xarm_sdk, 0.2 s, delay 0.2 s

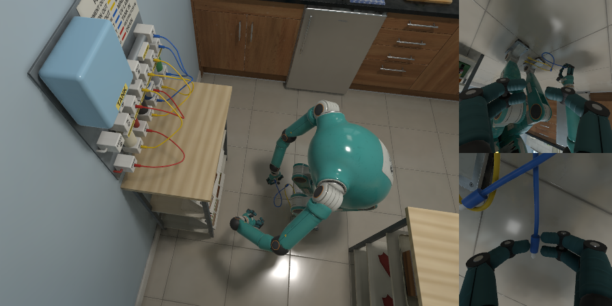R 264 -165 81, -15 2 -99, 88 46 -12, 14, tips 0 -16 129, 12 15 130, -12 15 130. L 377 211 361, -54 -46 -71, 71 -70 -9, 26, tips 0 22 129, 12 -21 130, -12 -21 130. Base. Camera 475 748 2109, 7 -48 -88, -99 -15 0
right.set_servo_cartesian([264.2, -164.8, 81.2, -173.1, -5.0, 116.9])
right.set_gripper_position(95)
right.move_thumb(0.0, -16.3, 128.6)
right.move_index(11.5, 15.3, 129.9)
right.move_middle(-11.5, 14.5, 130.0)
left.set_servo_cartesian([376.7, 210.9, 360.9, -172.7, 44.4, 50.7])
left.set_gripper_position(176)
left.move_thumb(0.0, 22.3, 129.1)
left.move_index(11.5, -20.8, 130.4)
left.move_middle(-11.5, -21.0, 130.5)
base.move(0.0, 0.0, 0.0)

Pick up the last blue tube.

right.set_servo_cartesian([264.3, -165.0, 81.2, -173.1, -5.0, 116.9])
right.set_gripper_position(38)
right.move_thumb(0.0, -13.6, 129.1)
right.move_index(11.5, 12.6, 130.4)
right.move_middle(-11.5, 9.5, 129.6)
left.set_servo_cartesian([376.9, 210.9, 361.1, -172.7, 44.4, 50.7])
left.set_gripper_position(175)
left.move_index(11.5, -21.1, 130.5)
left.move_middle(-11.5, -20.6, 130.4)
base.move(0.1, 0.0, 0.0)
